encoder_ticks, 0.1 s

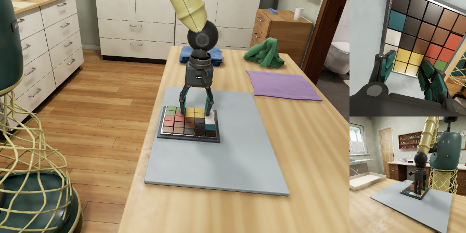R joints 131 -5 -9 101 20 -32 87, 755 -262 864, 0 0 -100, -96 28 0, 66. Torso joints 629. Camera 510 -978 1292, 21 83 -53, 98 -21 5
3534,1990,1944,3201,2275,1689,3037,66,629

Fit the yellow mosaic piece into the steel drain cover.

3543,1989,1942,3203,2274,1682,3036,76,629
